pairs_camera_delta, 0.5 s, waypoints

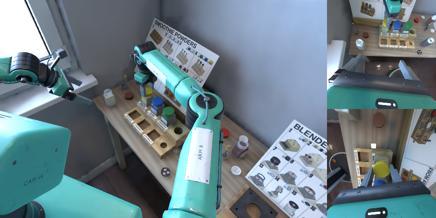R -74 -85 974, -2 66 75, 59 -59 55, 47. L -305 -64 791, 51 28 81, 53 64 -55, 110. Base. Camera 1624, 2 -66 -75

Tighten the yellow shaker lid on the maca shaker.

R: position x=+0 y=+0 z=+0 rotation rx=+0.0 ry=+0.0 rz=-0.1 grip=+10 | L: position x=+0 y=+0 z=+0
